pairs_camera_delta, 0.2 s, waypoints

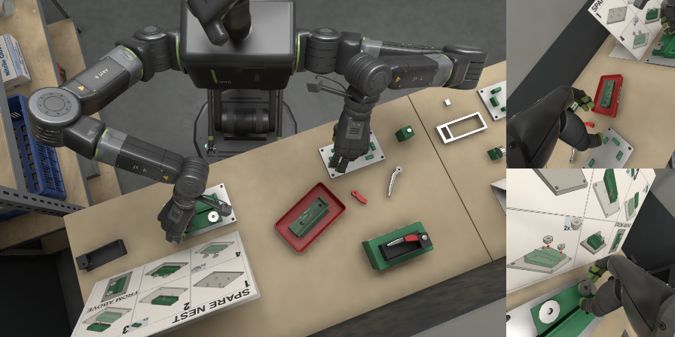R -183 155 937, 0 23 97, -57 80 -19, 39, tips 15 20 125, 24 74 125, 6 74 126, -10 40 66, -22 39 59. L 204 -44 851, 0 23 97, 9 -97 23, 52, tips 15 -13 124, 23 -80 125, 6 -81 125, -10 -41 66, -21 -39 59. Base. Camera 1009, 0 -23 -97

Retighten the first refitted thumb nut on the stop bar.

R: position x=+0 y=+1 z=+10 rotation rx=+0.1 ry=-2.0 rz=-7.4 grip=+1 thumb thumb_x=+0 thumb_y=+0 thumb_z=+0 index index_x=+0 index_y=+0 index_z=+0 middle middle_x=+0 middle_y=+0 middle_z=+0 ring ring_x=+0 ring_y=+1 ring_z=-1 little little_x=+0 little_y=+0 little_z=+0 | L: position x=+1 y=+0 z=+0 rotation rx=-0.1 ry=+0.0 rz=-0.5 grip=-1 thumb thumb_x=+0 thumb_y=+1 thumb_z=+0 index index_x=+0 index_y=+0 index_z=+0 middle middle_x=+0 middle_y=+0 middle_z=+0 ring ring_x=+0 ring_y=+0 ring_z=+0 little little_x=+0 little_y=+0 little_z=+0 | base forward=+0 left=+0 turn_left=+0.1
